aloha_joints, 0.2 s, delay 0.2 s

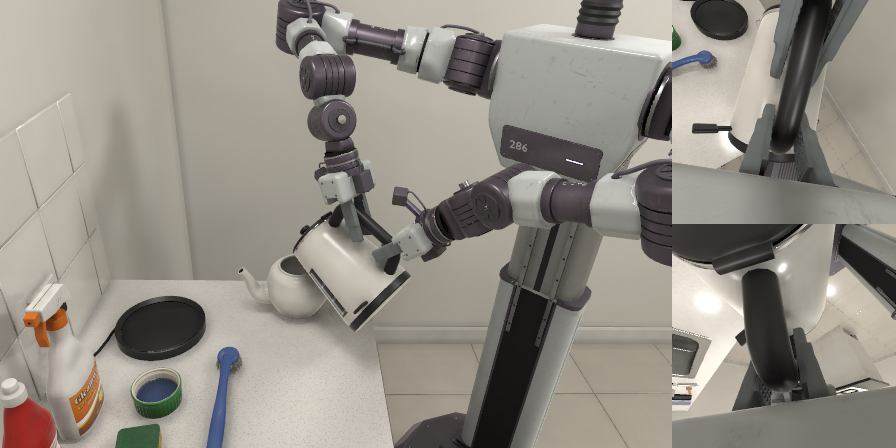R joints 109 62 -117 130 -56 11 63, 384 -212 248, -3 39 -92, -100 -9 -1, 24. L joints 88 12 -110 118 -24 -21 -84, 378 -177 230, 5 -73 -68, -100 -9 3, 23. Torso joints 940. Camera 1037 280 740, -66 -57 -49, -67 74 5
[1.538, 0.203, -1.924, 2.056, -0.422, -0.372, -1.464, 0.22, 1.905, 1.074, -2.036, 2.268, -0.981, 0.191, 1.098, 0.23, 0.940]

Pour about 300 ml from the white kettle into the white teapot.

[1.561, 0.186, -1.919, 2.058, -0.452, -0.368, -1.428, 0.00, 1.916, 1.097, -2.030, 2.265, -0.984, 0.214, 1.085, 0.00, 0.940]
